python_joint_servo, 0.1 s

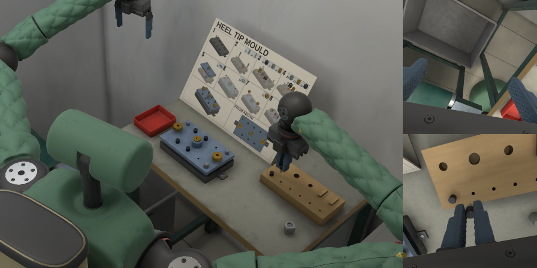R joints 105 57 -88 126 -75 97 -96, 596 -226 99, 0 1 -100, -24 -97 -1, 12. L joints 93 56 -67 90 92 -116 34, 797 452 190, 0 0 -100, 0 -100 0, 110. Torso joints 452. Camera -594 -631 1283, 65 37 -66, 54 -84 6
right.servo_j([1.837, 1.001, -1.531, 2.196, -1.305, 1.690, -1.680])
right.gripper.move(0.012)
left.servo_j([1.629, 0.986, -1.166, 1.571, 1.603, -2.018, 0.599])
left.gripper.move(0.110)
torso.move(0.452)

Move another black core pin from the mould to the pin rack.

right.servo_j([1.810, 1.019, -1.540, 2.210, -1.339, 1.677, -1.689])
right.gripper.move(0.000)
left.servo_j([1.629, 0.986, -1.167, 1.570, 1.603, -2.018, 0.598])
